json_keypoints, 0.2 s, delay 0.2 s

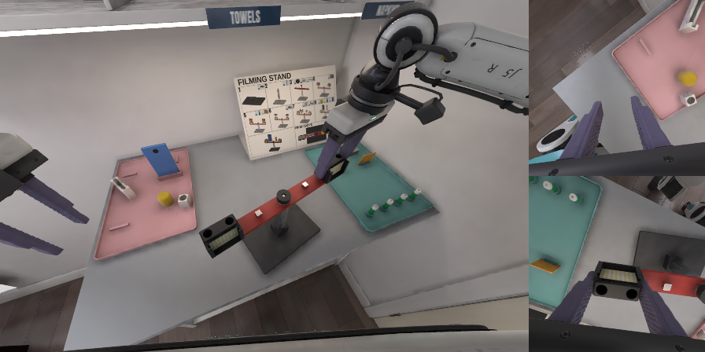R 449 -183 1047, 9 6 -99, -53 85 0, 65. L 300 340 1057, 0 0 -100, 98 -19 0, 45. Base. Head -3 48. Camera 149 -4 1353, 67 -3 -74, -5 -100 0
{"right": {"points": [438.6, -189.7, 1166.3, 472.2, -218.7, 1046.9, 426.6, -146.5, 1047.0]}, "left": {"points": [300.0, 340.4, 1176.5, 332.1, 334.3, 1056.5, 267.7, 346.5, 1056.5]}, "base": [0.0, 0.0, 0.000], "head": [-0.051, 0.838]}

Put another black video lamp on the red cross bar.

{"right": {"points": [438.2, -188.7, 1162.2, 469.0, -213.7, 1042.8, 428.7, -149.9, 1042.9]}, "left": {"points": [299.8, 340.3, 1176.6, 332.0, 334.2, 1056.6, 267.6, 346.4, 1056.6]}}
